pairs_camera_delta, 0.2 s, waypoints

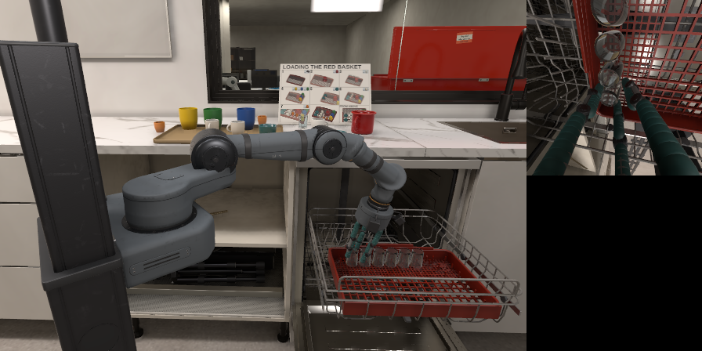R 310 259 1048, -18 86 48, 66 47 -59, 42. Base. Camera 958, 0 -94 -33

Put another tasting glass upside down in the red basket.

position x=+0 y=+0 z=+0 grip=+15 | base forward=+0 left=+0 turn_left=+0.0
